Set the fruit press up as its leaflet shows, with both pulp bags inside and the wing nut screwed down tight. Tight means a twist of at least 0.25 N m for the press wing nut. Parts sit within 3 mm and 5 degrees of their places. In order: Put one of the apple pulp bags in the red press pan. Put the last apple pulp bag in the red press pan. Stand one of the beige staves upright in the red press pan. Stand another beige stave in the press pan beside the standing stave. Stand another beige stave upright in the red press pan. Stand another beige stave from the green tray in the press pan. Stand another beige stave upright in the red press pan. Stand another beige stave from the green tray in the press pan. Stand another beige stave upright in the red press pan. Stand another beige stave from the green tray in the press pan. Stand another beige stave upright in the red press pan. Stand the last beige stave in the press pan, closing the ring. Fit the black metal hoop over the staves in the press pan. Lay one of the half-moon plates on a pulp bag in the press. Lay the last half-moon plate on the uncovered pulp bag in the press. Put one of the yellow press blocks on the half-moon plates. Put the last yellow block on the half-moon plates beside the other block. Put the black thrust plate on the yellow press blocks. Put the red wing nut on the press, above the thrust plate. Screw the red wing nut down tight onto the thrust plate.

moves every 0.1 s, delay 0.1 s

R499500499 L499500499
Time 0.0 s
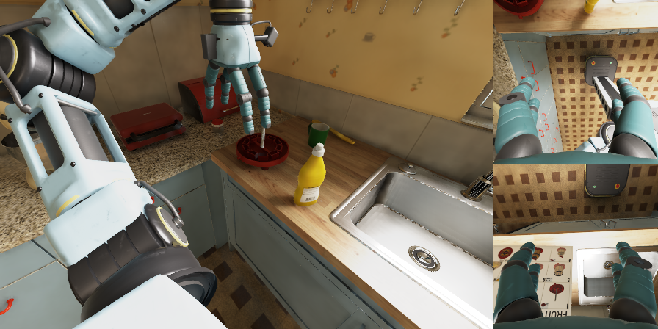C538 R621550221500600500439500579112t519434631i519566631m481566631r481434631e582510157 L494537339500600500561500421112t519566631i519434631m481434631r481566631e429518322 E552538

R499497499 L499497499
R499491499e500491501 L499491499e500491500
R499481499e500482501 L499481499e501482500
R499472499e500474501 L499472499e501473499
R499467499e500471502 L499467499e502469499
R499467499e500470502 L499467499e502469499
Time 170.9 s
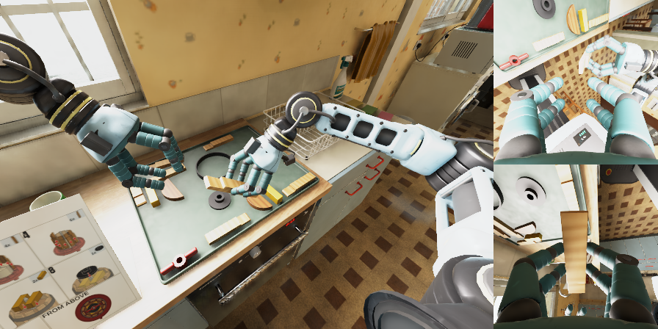C544 R493588325440577478535501406026t519479630i519520630m481521630r481479630e596560309 L463563315563578503574439528034t519525631i519475631m481475631r481525631e389530248 E479544

R485486480 L517517505
L521522507
L521522507500500499500
L518518505t500494500i500505500m500505500r500495500
L512512502
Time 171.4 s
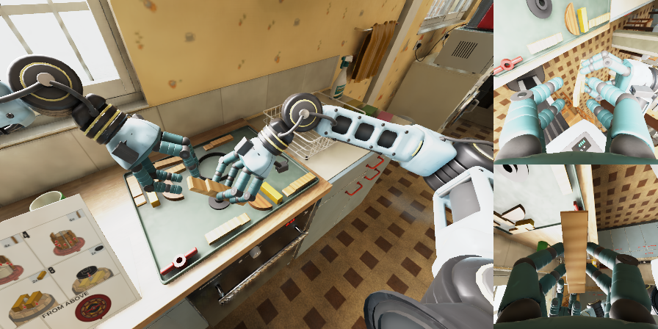C544 R488583319434571475534498406026t519479630i519520630m481521630r481479630e595560309 L470570317563578503574439528034t519525631i519475631m481475631r481525631e391531252 E479544

L506507500500500500500t500494500i500505500m500505500r500495500
Lt500494500i500505500m500505500r500495500
Lt500494500i500505500m500505500r500495500
Lt500494500i500505500m500505500r500495500
L500499499t500494500i500505500m500505500r500495500
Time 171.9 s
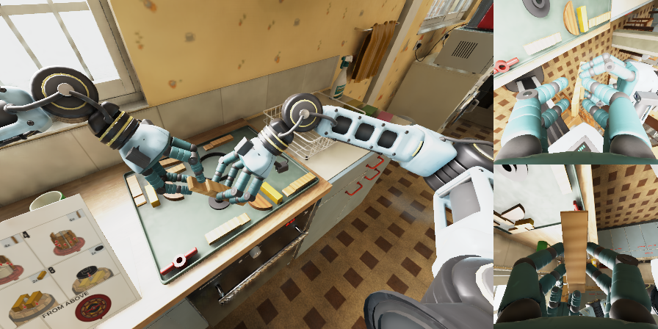C544 R488583319434571474534498406026t519479630i519520630m481521630r481479630e596560309 L472573318563578502574439528016t519514631i519482631m481483631r481517631e392532254 E479544

Lt500494500i500505500m500505500r500495500
Lt500494500i500505500m500505500r500495500
Lt500494500i500505500m500505500r500495500
Li500505500m500501500r500497500
Li500505500r500500499
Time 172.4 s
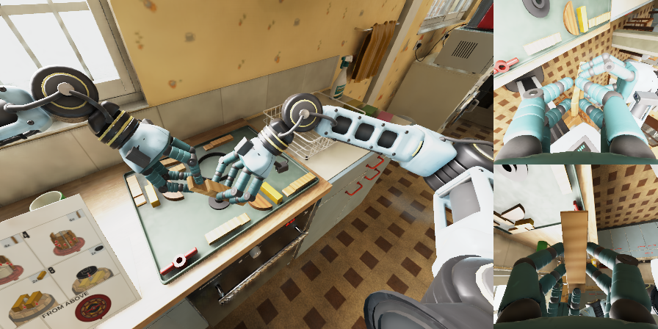C544 R488583319434571474534498406026t519479630i519520630m481521630r481479630e595560309 L472573318563578502574439528000t519505632i519489631m481488632r481512632e392532254 E479544

Li500506499r500500499
Lt500496498i500505498m500507498r500494498
Lt500488494i500515492m500518492r500482492
Rt500512496i500481493m500481493r500519493 Lt500480488i500527483m500530483r500470483
Rt501500500i500499500m500501500r500501500 Lt499476484i500534475m500536475r500464475
Rt500498500i500502500m500502500r500498500
Rt500496500i500504500m500504500r500496500 Lr500465476
R503496499t500489500i500511500m500510500r500489500 Lt500478485
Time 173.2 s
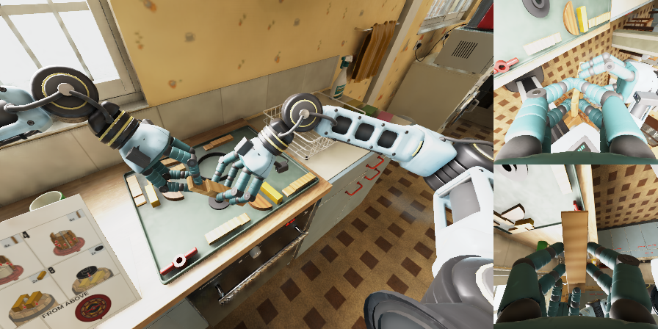C544 R488583319434571474534498406030t519477630i519523631m481524630r481477631e595560309 L472573318563578503574439528000t518502630i519493631m481490631r481510631e392532254 E479544

R508490501t500488501i500513500m500512500r500487500
R518486507501500499500t500492501i500510500m500509500r500490500
R529484514502500497500i500505500r500495500
R539495524505498494500t500505500i500495500m500496500r500505500 L498498497499498500500
R546513534508496489500t500505500i500495500r500505500 L495496495497495501500
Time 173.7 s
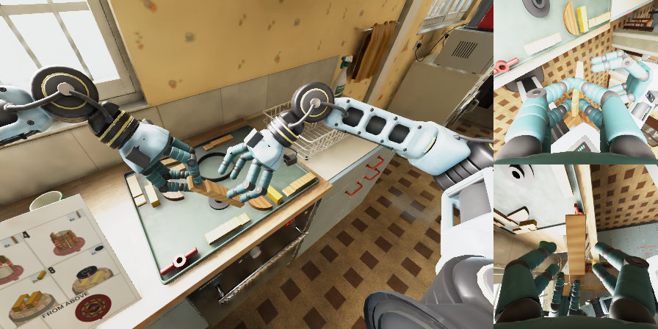C544 R494579321435572475534499406053t519466631i519535631m481534630r481465631e598558307 L472573318563578503574439529000t519502630i519493631m481490631r481510631e392532254 E479544

R550531542510495485500t500505500 L489491490492489503500
R552542547511494482500t500501500i500499500m500499500r500501500 L481485485487481505500
R554547549512493480500t500506499i500491499m500491499r500509499 L472478477481471508500e493474473
R555549550512493479500t500502500i500497500m500497500r500503500 L464471470476461510500e492469464
R555549550512493479500t500507499i500490499m500490499r500510499 L458467464472453511500e493467457
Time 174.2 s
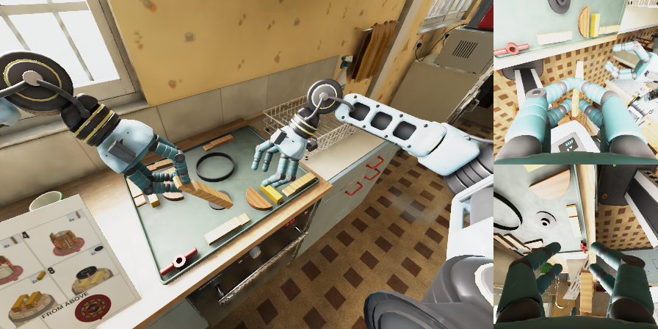C544 R514593339453586482542504409038t519473631i519527631m481527630r481473630e601558304 L466568313557582505568450554000t519502630i519493631m481490631r481510631e390528249 E479544

R555550549512493479500t500499501i500502501m500502501r500498501 L454463461471447512500
R555550549512493478500 L452462460472444512500
R555550550511492478500i500504501m500504501r500496501e488506510 L451461460474441512500
R553549548510492478500i500502500e486506511 L451462460477440511500
R549545545510493480500e485506512 L452462461479440511500
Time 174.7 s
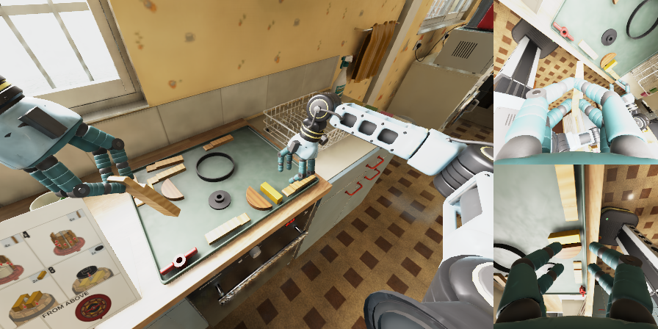C544 R536613360479597491552503414038t519473631i519527631m481527631r481473631e599561306 L447554299539592508513485598000t519502630i519493631m481490631r481510631e387517231 E479544

R542538538508494483500 L456465463483444510500e499493466
R532529528507495487500 L461469467486450509500e498500476
R521518518505497491500 L469475474490460507500e496504485
R511510509 L477482481493471505500
L485489488496482503500
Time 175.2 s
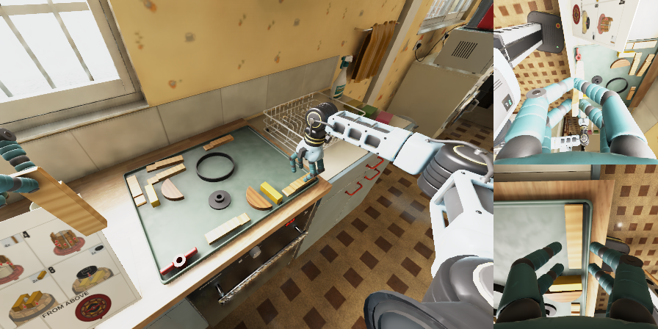C544 R551625373498600499558500419039t519473631i519527631m481527631r481473631e594563310 L431541286522597511447502585000t519502630i519493631m481490631r481510631e386515217 E479544

hold
L497497496499496501500
hold
hold
R500499499
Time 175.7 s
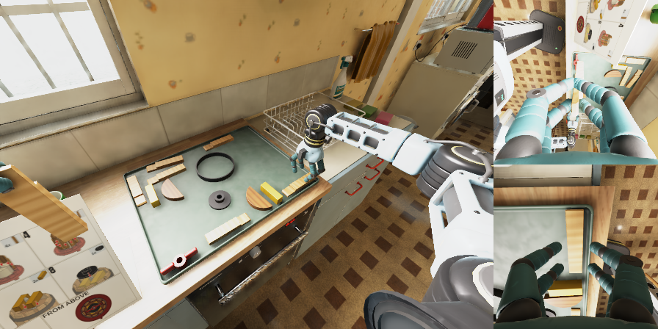C544 R552626374500600500558500419039t519473631i519527631m481527631r481473631e594563310 L428540284519598511437503578000t519502630i519493631m481490631r481510631e386515215 E479544

R500500499
R499507500
R499516501500499499500
R498523502
R499525502
R499524501
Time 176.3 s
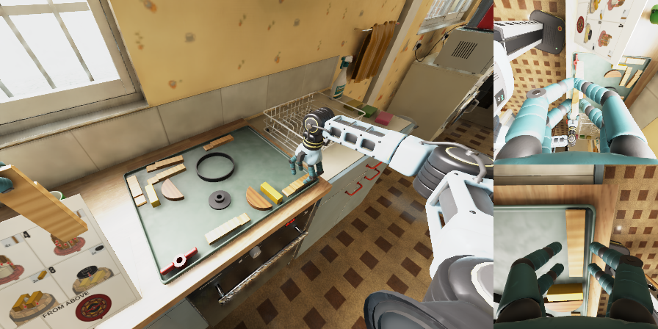C544 R551630374500600500559500419039t519473631i519527631m481527631r481473631e593565311 L428540284518598511437503578000t519502630i519493631m481490631r481510631e386515215 E479544

R500521499
R500514498
R500507499
R498502502
R496500505
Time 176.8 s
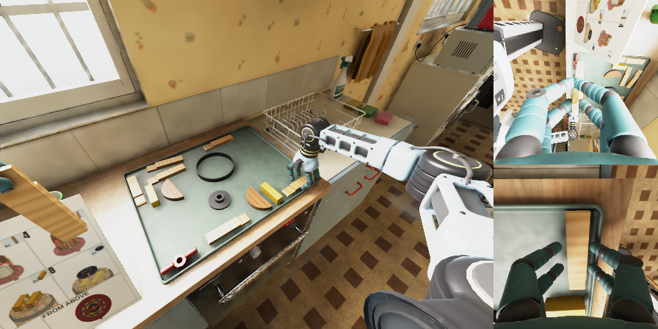C544 R551638375501600500559500419039t519473631i519527631m481527631r481473631e591567311 L428540284518598511437503578000t519502630i519493631m481490631r481510631e386515215 E479544

R495499505
R497500503
R499503500
R500505498t500506500i500494500m500494500r500506500
R501505497i500489500m500489500r500510500
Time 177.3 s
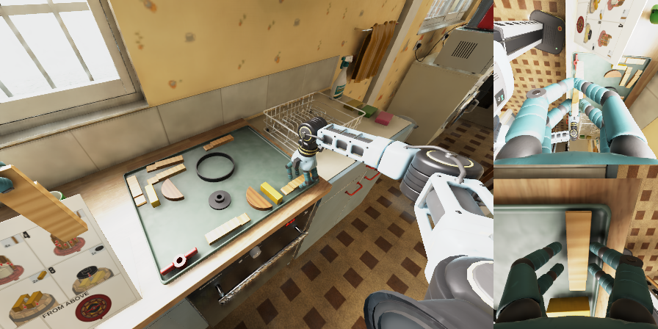C544 R550639376501600500559500419039t519473631i519527631m481527631r481473631e589568312 L428540284518598511437504578000t519502630i519493631m481490631r481510631e386515215 E479544

R501504498t500506500m500493500r500505500
Rt500501500i500498500m500499500r500501500
Rt500511496i500487495m500487495r500515494
Rt500520492i500474488m500473488r500530487
Rt500527488i500464480m500463480r500538479
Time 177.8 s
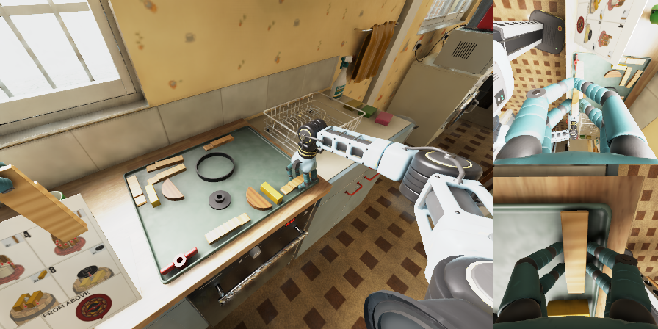C544 R550640376501600500559500419028t519478631i519522631m481522631r481478631e589568313 L428540284518598511437503578000t519502630i519493631m481490631r481510631e386515215 E479544

Rt500525488r500537480
Rt500524489
Ri500464480
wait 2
R500492499
R500482498
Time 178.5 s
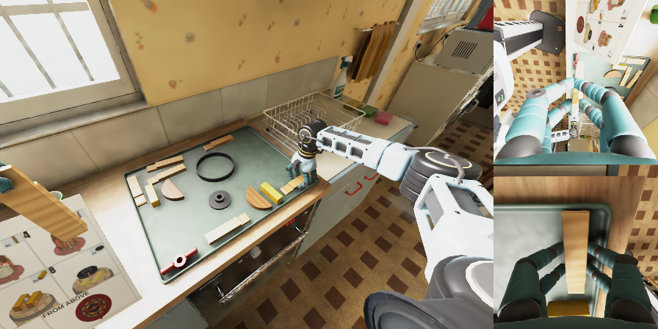C544 R550640376500600500559500419025t519480630i519521631m481521631r481479631e589568312 L428540284518598511437503578000t519502630i519493631m481490631r481510631e386515215 E479544

R496466491499501503500
R491454482498502506500
R483447466496504511500
R476444452494506515500
R472444442491507518500
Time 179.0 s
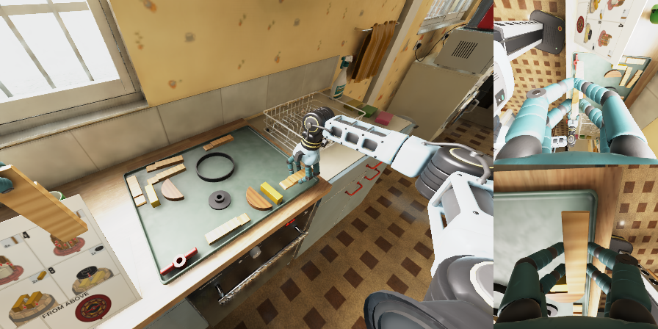C544 R547626370493600498556502417025t519480630i519521631m481521631r481480631e594564310 L428540284518598510437504578000t519502630i519493631m481490631r481510631e386515215 E479544

R469444437490507520500
R468444435489507520500
R468444434488506521500
R468445434488506521500
R468445434487506521500
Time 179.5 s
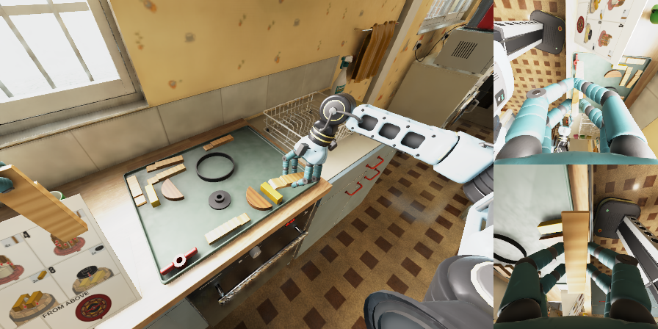C544 R534604346467594489547506412025t519480630i519521631m481521631r481480631e606558300 L428540284519598510437504578000t519502630i519493631m481490631r481510631e386515215 E479544

R467445434487506520500
R467445435487506520500
R469448439487505519500
R472453444488504517500
R478463456490503514500
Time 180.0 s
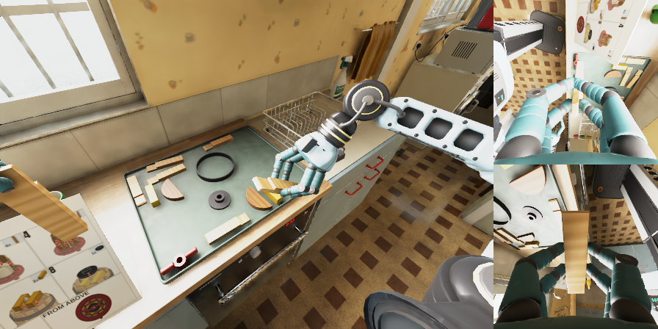C544 R520582321443580480538503407025t519480630i519521631m481521631r481480631e613553290 L428540285518598510437504578000t519502630i519493631m481490631r481510631e386515215 E479544

R484473468492502510500
R491484481
hold
R499497496499500502500
hold
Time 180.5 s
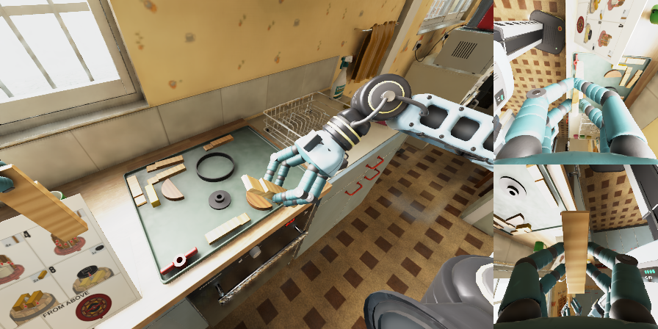C544 R515574311435571475535500406025t519480630i519521631m481521631r481480631e615551286 L428540285518598511437504578000t519502630i519493631m481490631r481510631e386515216 E479544

hold
R500499498
B500501500
B499504500
B498508500
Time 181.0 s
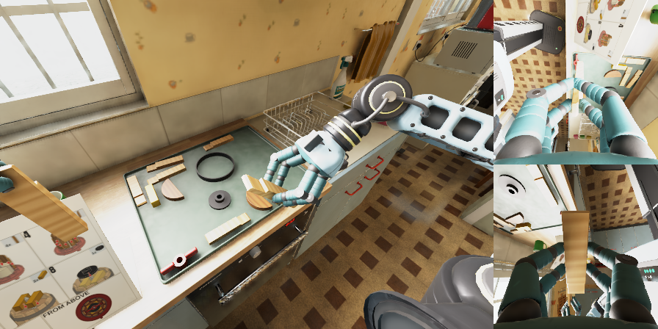C544 R515574311434571475535500406025t519480630i519521631m481521631r481480631e615551285 L428540285518598511437503578000t519502630i519493631m481490631r481510631e386515215 E479544

L499500497500500500500 B498512501
B497516501
B496521501
B495525501
B495528502
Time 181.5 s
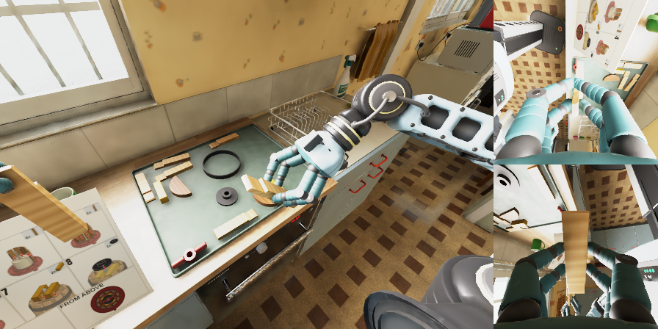C544 R515574311434571475535500406025t519480630i519521631m481521631r481480631e616551286 L428540284518598510437504578000t519502630i519493631m481490631r481510631e387515216 E479544

B494532502
Rt500523490i500464479m500463479 L499499499 B493536502
B492540502
B492544502
B491547502
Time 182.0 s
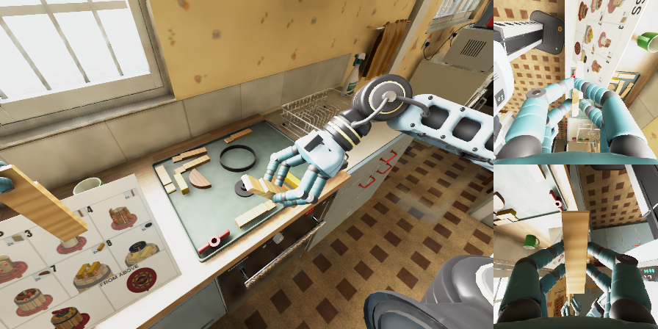C544 R515574311434571475535500406025t519480630i519521631m481521631r481479631e617551286 L428540284518598510437504578000t519502630i519493631m481490631r481510631e388515216 E479544

B490550502
B489553503
B489556503
B489559503
B488562503
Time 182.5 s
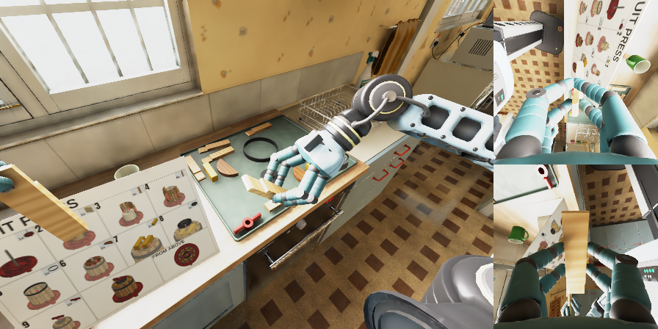C544 R515574311434571475535500406025t519480630i519521631m481521631r481479631e618551287 L428539285518598510437503578000t519502630i519493631m481490631r481510631e388515217 E479544

L498500498 B488564503
B487566503
B487567503
B487569504
B486571504
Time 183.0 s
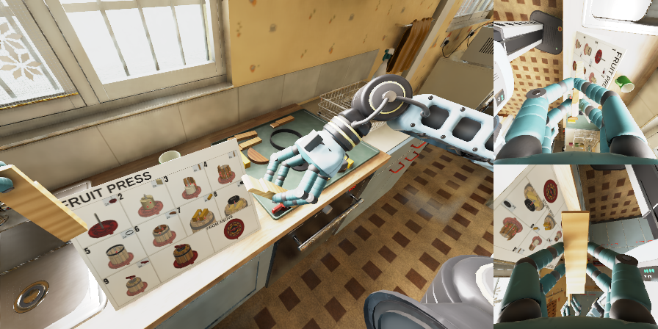C544 R515574311434571475535500406025t519480630i519521631m481521631r481479631e615551285 L428540284518598510437504578000t519502630i519493631m481490631r481510631e386515215 E479544

B486572504
B486573503
B486574503
B485574504
B485574504
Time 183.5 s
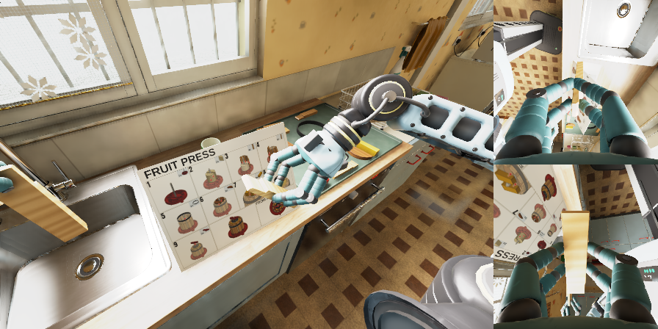C544 R515574311434571475535500406025t519480630i519521631m481521631r481479631e619551287 L428540284518598510437504578000t519502630i519493631m481490631r481510631e389515218 E479544

B486575504
B486575504
B486574504
B486573503
B486572503
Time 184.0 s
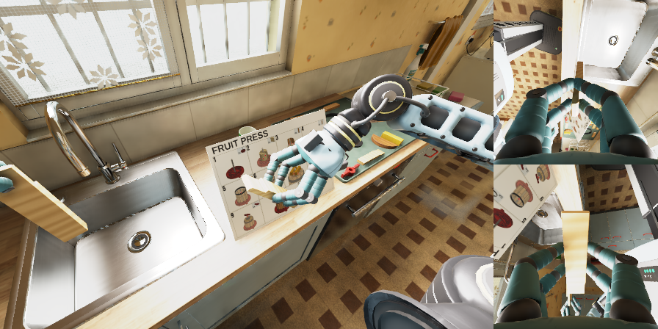C544 R515574311434571475535500406025t519480630i519521631m481521631r481479631e619551287 L428540285518598510437504578000t519502630i519493631m481490631r481510631e390515218 E479544

B486571504
B486569504
B487567503
B487566503
Rt499522491i500463479 B488564503
